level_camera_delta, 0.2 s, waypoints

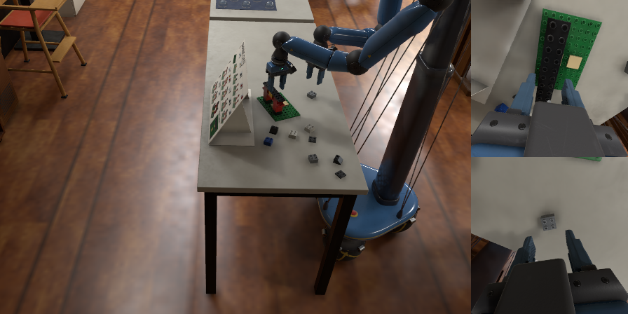R 406 1103 1761, 0 100 0, -66 0 75, 52. L 218 1081 1646, 0 100 0, 91 0 41, 46. Base. Camera 1203, 2 67 74, 100 -4 0

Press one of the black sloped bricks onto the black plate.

R500500500 L521485470500496500504 B500500500
